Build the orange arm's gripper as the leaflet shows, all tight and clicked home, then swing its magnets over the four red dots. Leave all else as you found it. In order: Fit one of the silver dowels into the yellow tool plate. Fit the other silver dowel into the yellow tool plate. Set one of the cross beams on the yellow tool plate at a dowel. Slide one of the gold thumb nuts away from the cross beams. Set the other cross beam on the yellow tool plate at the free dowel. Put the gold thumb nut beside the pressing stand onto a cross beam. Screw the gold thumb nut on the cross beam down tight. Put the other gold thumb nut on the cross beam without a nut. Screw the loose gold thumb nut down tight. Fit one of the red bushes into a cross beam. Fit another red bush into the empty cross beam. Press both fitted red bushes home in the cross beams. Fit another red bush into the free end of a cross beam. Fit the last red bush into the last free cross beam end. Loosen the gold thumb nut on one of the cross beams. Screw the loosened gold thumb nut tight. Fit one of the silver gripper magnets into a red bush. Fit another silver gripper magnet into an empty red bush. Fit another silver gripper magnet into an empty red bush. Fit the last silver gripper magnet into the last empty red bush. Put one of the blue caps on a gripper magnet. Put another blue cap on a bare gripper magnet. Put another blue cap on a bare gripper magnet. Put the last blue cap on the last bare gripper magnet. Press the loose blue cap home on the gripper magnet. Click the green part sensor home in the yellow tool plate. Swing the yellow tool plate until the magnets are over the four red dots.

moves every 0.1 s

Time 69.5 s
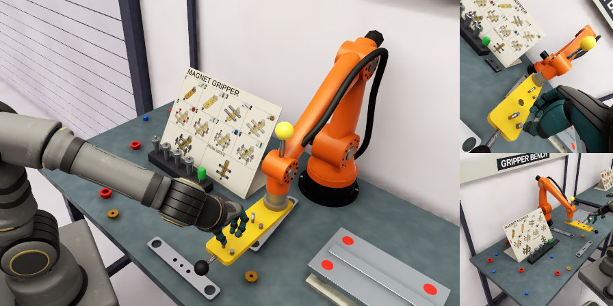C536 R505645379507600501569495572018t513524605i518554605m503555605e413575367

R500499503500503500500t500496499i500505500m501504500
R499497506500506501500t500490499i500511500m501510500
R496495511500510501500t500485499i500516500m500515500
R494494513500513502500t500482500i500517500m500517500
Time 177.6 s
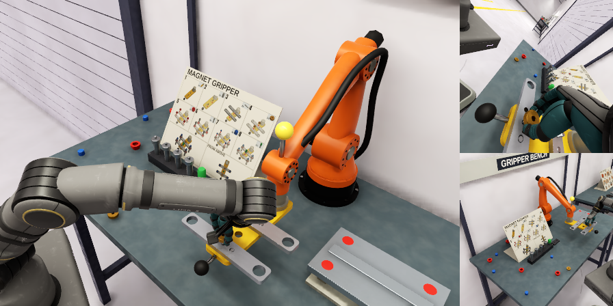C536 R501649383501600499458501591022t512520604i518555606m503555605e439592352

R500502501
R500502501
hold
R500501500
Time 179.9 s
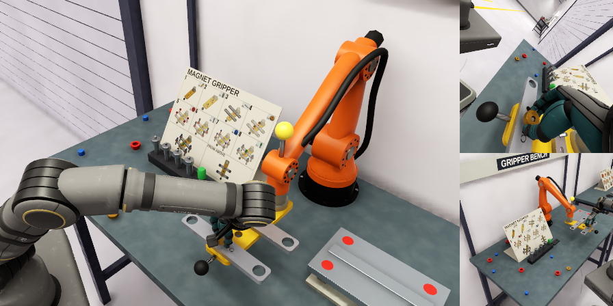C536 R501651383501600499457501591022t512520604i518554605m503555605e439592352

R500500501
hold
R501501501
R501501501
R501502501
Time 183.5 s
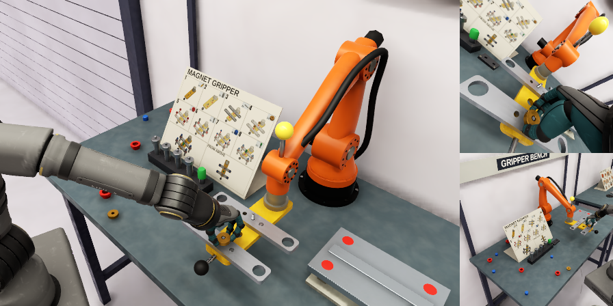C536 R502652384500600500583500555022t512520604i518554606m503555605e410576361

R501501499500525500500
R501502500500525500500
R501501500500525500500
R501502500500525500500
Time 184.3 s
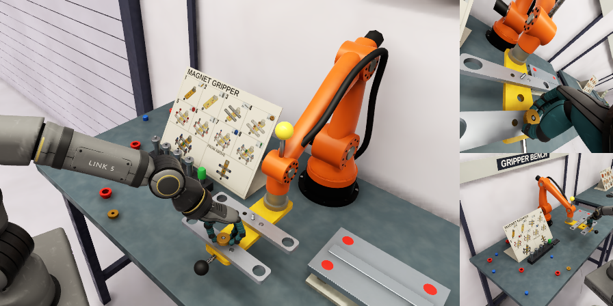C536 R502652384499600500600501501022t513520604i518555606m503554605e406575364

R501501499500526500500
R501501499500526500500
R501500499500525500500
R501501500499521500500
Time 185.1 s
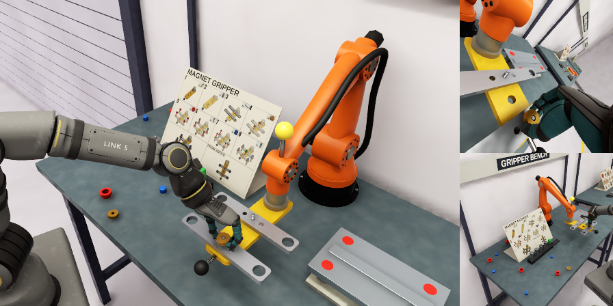C536 R502652384500600500591500459022t513520604i518555606m503554605e409576365

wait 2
Rt501507499i499495499m500499500
Rt500501500i500499500m500499500
Rt500499500i500501500m500501500
Rt500499500i500502500m500502500
Rt501498500i500502500m500503500
Rt501497500i500503500m500503500
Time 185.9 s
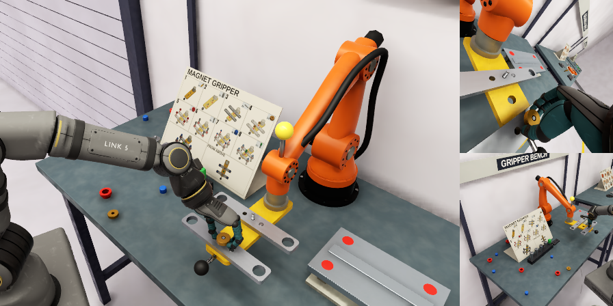C536 R503652384500600500591500458026t513518604i518557606m503556605e409576365

Rt500491500i500510500m500509500
R501500499t500491500i500511500m500511500
Rt500494500m501509500
Rt500498500m501505500
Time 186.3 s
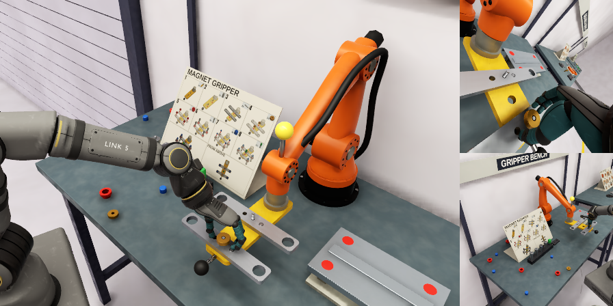C536 R503652384500600500591500458045t513510605i518567606m503567605e409576365

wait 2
R500500500
R499501500
R499501500500495500500
R499501500500485500500
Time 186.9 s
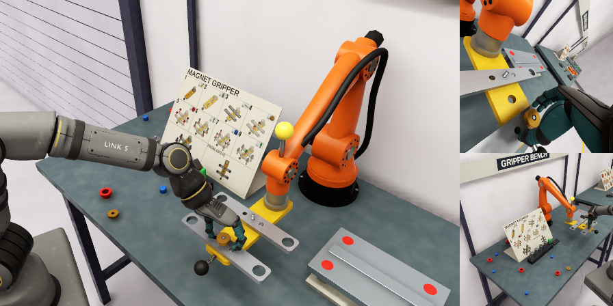C536 R502652384500600500591500459046t513510605i518568606m504568605e409576365

R499501500500474500500
R499501500500466500500
R499500499500461500500
R501499499500459500500
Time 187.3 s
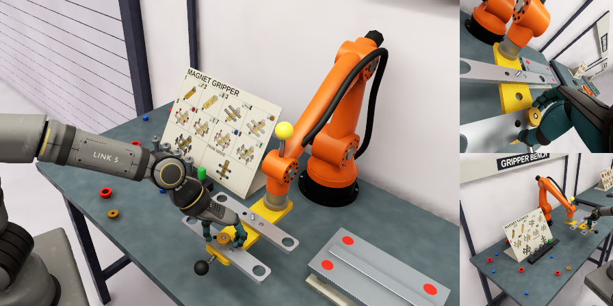C536 R501653384499600500600501492046t513510605i518568606m504568605e406575364

R502499499500458500500
R502499499500458500500
R502500500500454500500
R501499500501448499500
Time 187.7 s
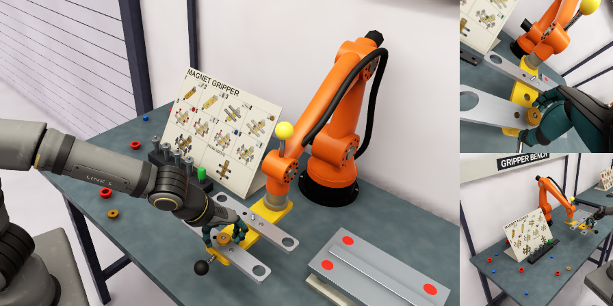C536 R501653383498600499592502539046t513510605i518568606m504568605e408576362

R502499501501442499500
R502500501502438499500
R502500502501437500500e546518479
R501500502501437500500
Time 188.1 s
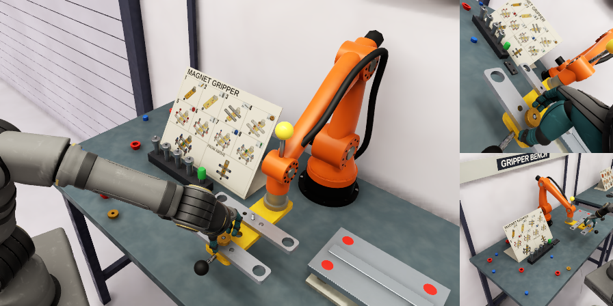C536 R502652383500600499547501588046t513510605i518568606m504568605e419579357

R500500501500438500500
R500500499500438500500
R500501499500444501500
R500501499500454501500
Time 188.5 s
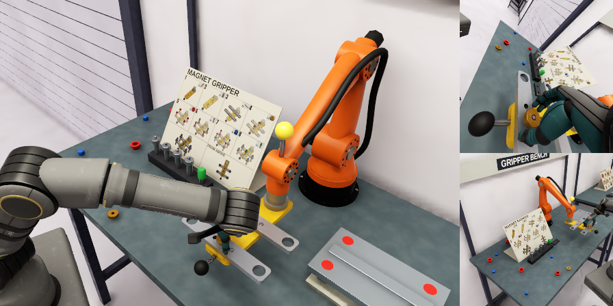C536 R502652383501600499486501599046t513510605i518569606m504568605e435589353

R500501499500469501500
hold
hold
R500500500500499500500
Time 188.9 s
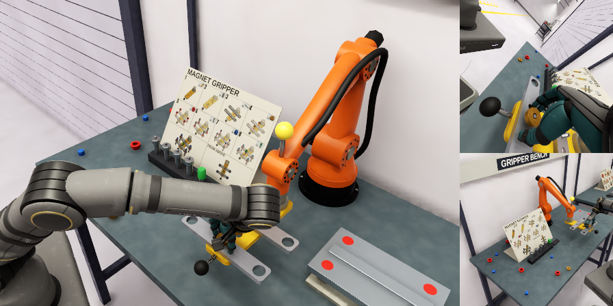C536 R502653382500600500453500588046t513510605i518569606m504568605e441594353

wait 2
Rt500505500i499497499m500497500
Rt500506500i499495499m500495500
Rt500506500
Rt500505500i500495500m500495500
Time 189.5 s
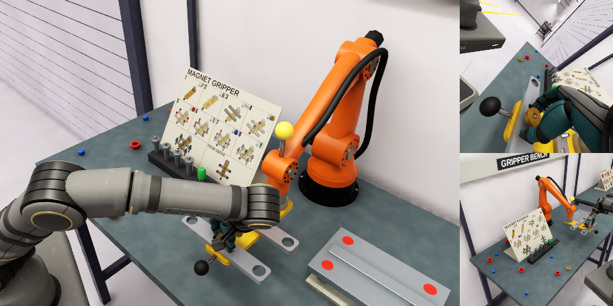C536 R502653382500600500453500588039t513514605i517565605m504565605e441594353

Rt500504500i500496500m500495500
Rt500504500i500496500m500495500
Rt500504500i500496500m500495500
Rt499504500i500496500m500495500
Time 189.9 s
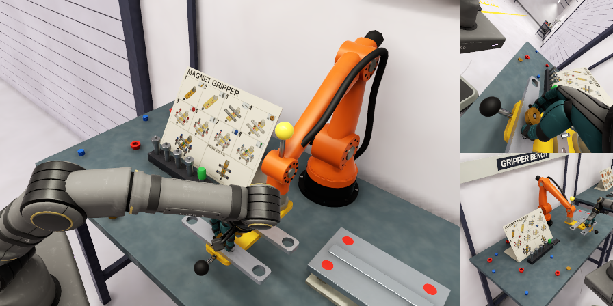C536 R502653382500600500453500588028t513519605i517560605m504559605e441594353

Rt499504500i500496500m500495500
Rt500505500i500498500m500495500
Rt500505499i500498500m500499500
Rt501514496i500492498m500497498
Rt502522492i500486496m500494497
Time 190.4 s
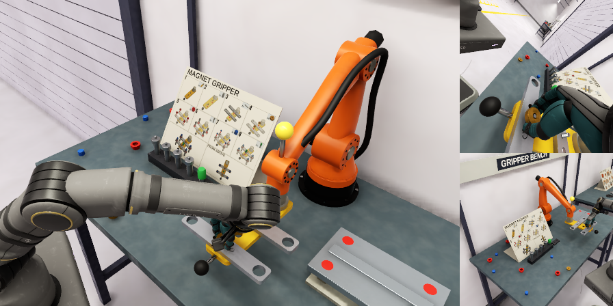C536 R502653382501600500453500588023t513522605i518558605m504556606e441594353

Rt502523491i500485495m500492496
Rt502524492i499483495m500491497
Rt502524491i499483494m500491497
Rt502521493i499485496m501493498
Rt502517494i499488496m501495498
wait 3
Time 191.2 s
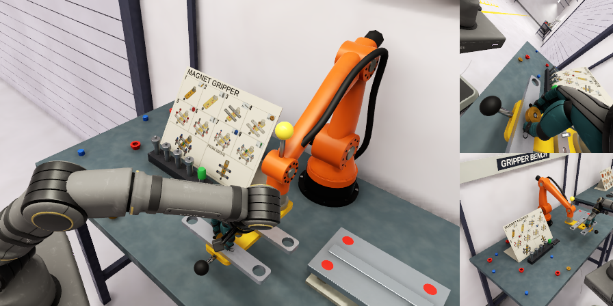C536 R502653382500600500453500588019t513523604i517556605m504554605e441594353

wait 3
R499497501
R499496501
hold
Rt502520494
Rt502522492i500486495m500494497
Rt502525491i500484495m500493497
Rt502526490i499483494m500492497
R499496500500501500500
R499496500500505500500
R499496500500511500500
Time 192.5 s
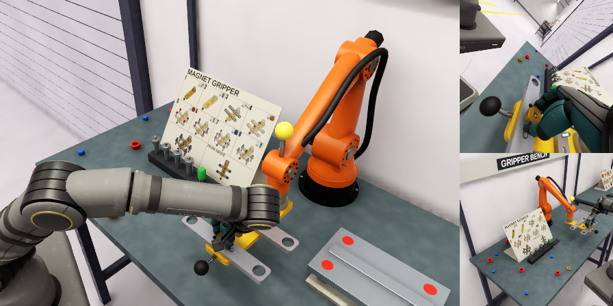C536 R502653382500600500454501589019t512523604i517556605m503553605e441593353

R499496500500520500500
R500496501500527500500
R500496501500532500500
R500496501500534500500
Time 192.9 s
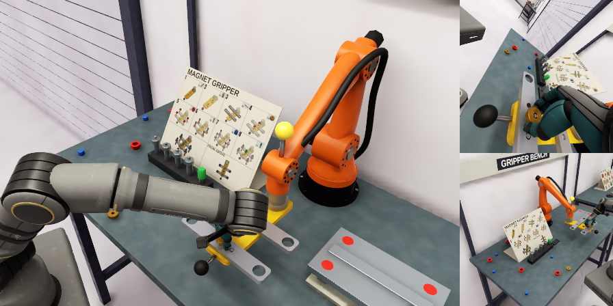C536 R502653382500600499475501597019t512523604i517556605m503553605e435589353

R499496500501534500500
R499495500501534500500
R500495500500534499500
R500495501500534499500
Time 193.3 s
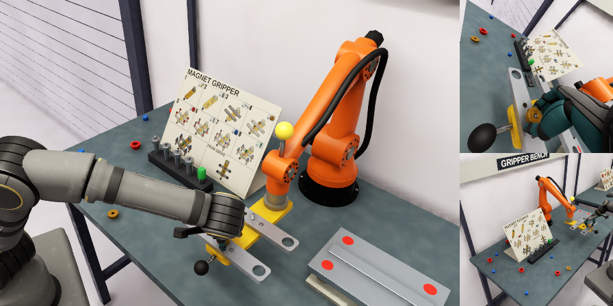C536 R502653382500600500513500599018t511523604i517556605m503553605e426583354

R500495500500534499500
R500495500500534500500
R500495500500534500500
R500495500500534500500t505526490
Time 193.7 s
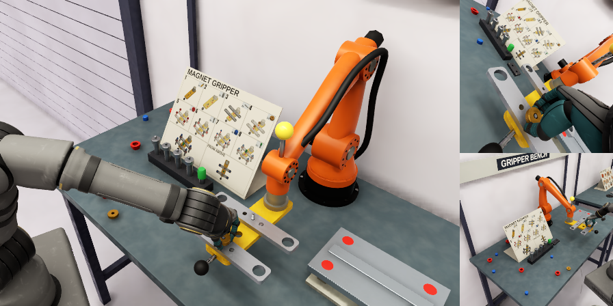C536 R502653383500600499550501586019t511523604i517556605m503553605e418579358

R500495500500534499500
R500494500500534499500
R500494500500534499500
R500495500500534500500
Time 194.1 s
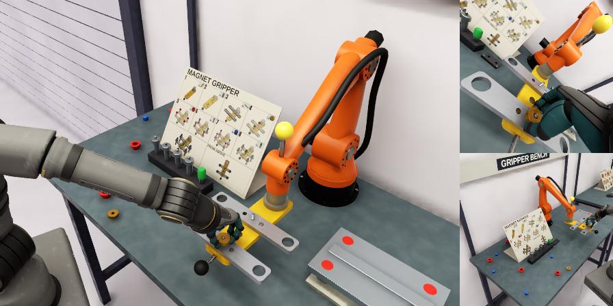C536 R501653383499600499580501560019t512523604i517556605m503553605e410576361

R500495500500534500500
R500495500500534500500
R500495500500533499500
R500495500500533499500
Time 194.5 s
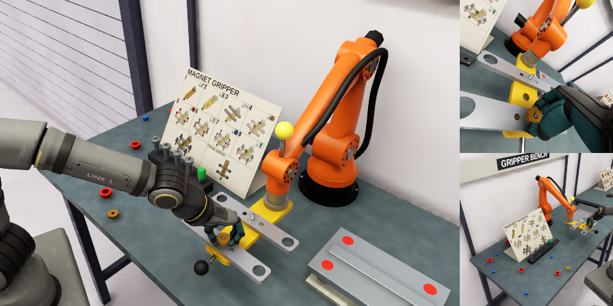C536 R502653383499600500598501521018t512523604i517556605m503553605e406575363

R500495501500534499500
R500495501499534499500
R501495500499535499500
R501496500499534499500
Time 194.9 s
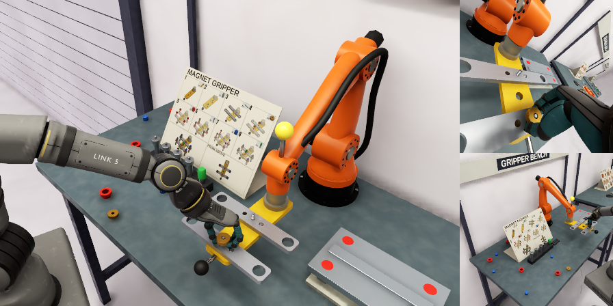C536 R502653384499600501598501482018t511524604i517556605m503554605e406576364

R501496500499529499500
R501496500499523500500
R501496500499514500500t507525490
hold
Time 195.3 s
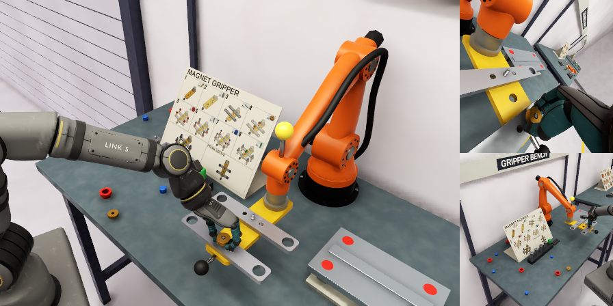C536 R502653384499600501589501455019t511524604i517556605m503554605e410576365

hold
hold
hold
Rt503513496i500491497m500496498
Rt499500500i500499500m500499500
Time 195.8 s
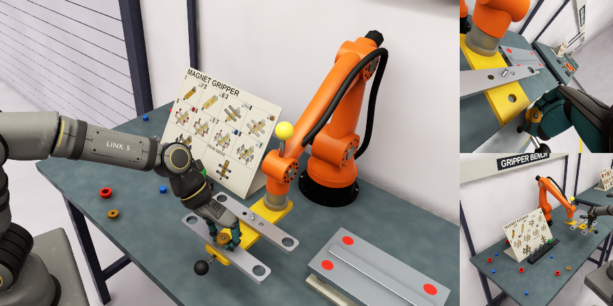C536 R502653384500600501588501453019t512523604i517556605m503554605e410576365

Rt500499500i500501500m500501500
Rt500499500i500501500m500502500
Rt501499499i500502499m500502499
Rt501499499i500502499m500502499
